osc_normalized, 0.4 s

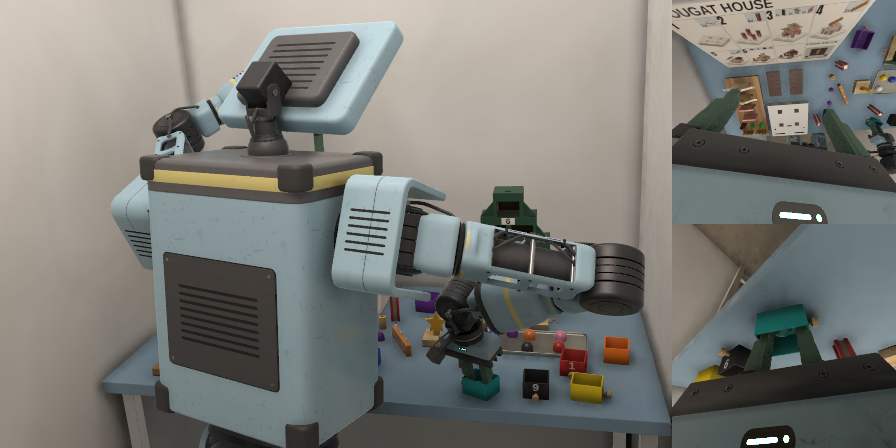R 275 -259 26, 29 -5 -96, 16 99 -1, 30. L 480 296 414, 0 0 -100, 0 -100 0, 110. Base. Camera -937 -794 765, 78 55 -28, 55 -83 -8

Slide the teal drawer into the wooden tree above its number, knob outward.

[0.001, -0.007, 0.036, 0.008, 0.041, -0.001, 0.45, 0.000, 0.000, 0.000, 0.000, 0.000, 0.000, -1.00, 0.000, 0.000, 0.000]
